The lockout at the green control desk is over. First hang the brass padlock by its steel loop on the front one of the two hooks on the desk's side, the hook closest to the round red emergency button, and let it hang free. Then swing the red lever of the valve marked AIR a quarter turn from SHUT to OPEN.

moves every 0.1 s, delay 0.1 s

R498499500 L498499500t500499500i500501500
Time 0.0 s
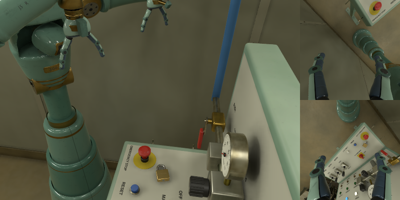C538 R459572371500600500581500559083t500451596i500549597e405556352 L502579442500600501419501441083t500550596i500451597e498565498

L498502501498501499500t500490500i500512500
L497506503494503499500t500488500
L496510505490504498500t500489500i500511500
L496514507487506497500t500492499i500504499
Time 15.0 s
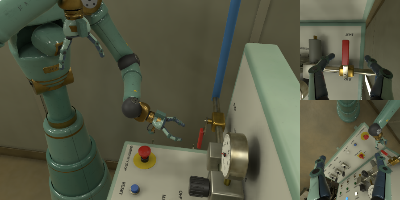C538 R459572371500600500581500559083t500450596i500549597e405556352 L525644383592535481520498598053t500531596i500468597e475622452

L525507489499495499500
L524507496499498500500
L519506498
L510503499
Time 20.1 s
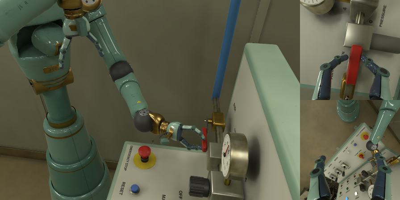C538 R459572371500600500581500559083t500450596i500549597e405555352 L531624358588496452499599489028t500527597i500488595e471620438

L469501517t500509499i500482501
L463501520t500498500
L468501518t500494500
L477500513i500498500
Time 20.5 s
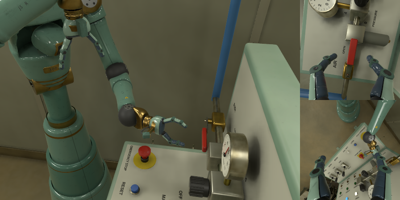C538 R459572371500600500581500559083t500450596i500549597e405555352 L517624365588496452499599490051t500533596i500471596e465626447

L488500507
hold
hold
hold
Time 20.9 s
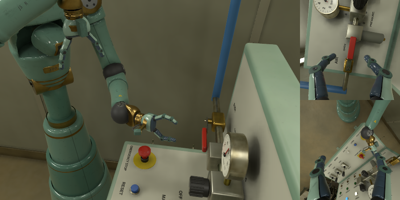C538 R459572371500600500581500559083t500450596i500549597e405555352 L515625366588496452499599490050t500531596i500470597e463627449

hold
hold
hold
hold
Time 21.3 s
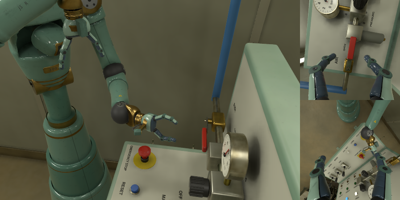C538 R459572371500600500581500559083t500450596i500549597e405555352 L515625366588496452499599490050t500531596i500470597e463627449

hold
hold
hold
hold
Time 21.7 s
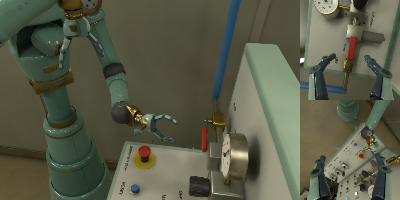C538 R459572371500600500581500559083t500450596i500549597e405555352 L515625366588496452499599490050t500531596i500470597e463627449

hold
hold
hold
hold
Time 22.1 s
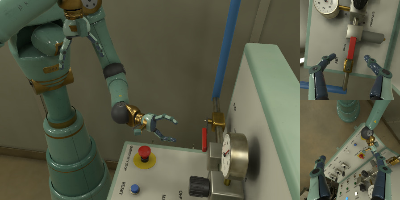C538 R459572371500600500581500559083t500450596i500549597e405555352 L515625366588496452499599490050t500531596i500470597e463627449

done
